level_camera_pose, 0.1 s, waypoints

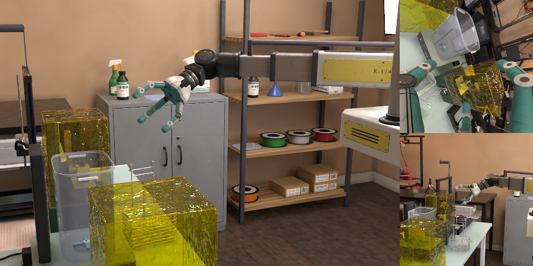R -145 269 1327, -68 52 -52, -73 -46 49, 123, tips 0 -70 146, 60 35 147, -60 35 147. Camera 650, 0 24 97, 100 0 0
R464567582432552448427454549123t500500500i500500500m500500500

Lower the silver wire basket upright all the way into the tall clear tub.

R464574582432551448427453550123
